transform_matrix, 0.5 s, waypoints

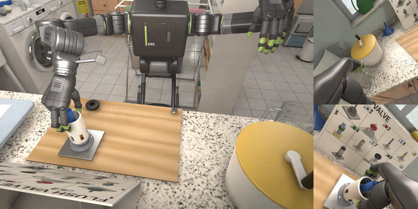R 645 -251 139, -2 -2 -100, 98 -17 -1, 57, tips 14 11 125, 23 83 125, 6 84 126, -10 43 56, -22 42 51. L 430 319 306, 0 0 -100, -100 0 0, 96, tips 15 12 123, 21 -106 124, 4 -106 125, -13 -107 122, -28 -104 102. Camera 1012 11 555, -73 -1 -68, -3 100 1
right matrix: 0.172 0.985 -0.016 0.645 0.985 -0.173 -0.020 -0.251 -0.022 -0.013 -1.000 0.139; gripper: 0.057; thumb: 0.014 0.011 0.125; index: 0.023 0.083 0.125; middle: 0.006 0.084 0.126; ring: -0.010 0.043 0.056; little: -0.022 0.042 0.051
left matrix: 0.000 -1.000 -0.002 0.430 -1.000 0.000 0.001 0.319 -0.001 0.002 -1.000 0.306; gripper: 0.096; thumb: 0.015 0.012 0.123; index: 0.021 -0.106 0.124; middle: 0.004 -0.106 0.125; ring: -0.013 -0.107 0.122; little: -0.028 -0.104 0.102

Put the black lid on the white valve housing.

right matrix: 0.147 0.989 -0.017 0.633 0.989 -0.148 -0.020 -0.252 -0.022 -0.014 -1.000 0.211; gripper: 0.071; thumb: 0.015 0.004 0.125; index: 0.023 0.089 0.126; middle: 0.006 0.090 0.126; ring: -0.010 0.041 0.063; little: -0.021 0.040 0.057
left matrix: 0.000 -1.000 -0.001 0.430 -1.000 0.000 0.001 0.319 -0.001 0.001 -1.000 0.306
